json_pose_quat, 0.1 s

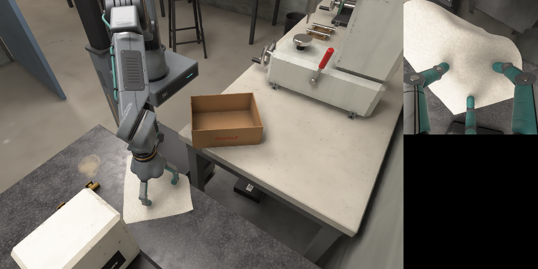R 496 -425 115, 0 0 -100, 99 -13 0, 90, tips 0 -53 147, 47 27 147, -46 26 146. Camera 866 -655 771, -43 53 -73, 80 60 -3
{"arm": {"position": [0.496, -0.425, 0.115], "rotation": [0.001, 0.751, 0.661, 0.002], "gripper": 0.090, "thumb": [0.000, -0.053, 0.147], "index": [0.047, 0.027, 0.147], "middle": [-0.046, 0.026, 0.146]}}

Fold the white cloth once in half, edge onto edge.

{"arm": {"position": [0.498, -0.429, 0.112], "rotation": [-0.001, 0.715, 0.699, -0.002], "gripper": 0.092, "index": [0.049, 0.027, 0.147], "middle": [-0.046, 0.027, 0.146]}}
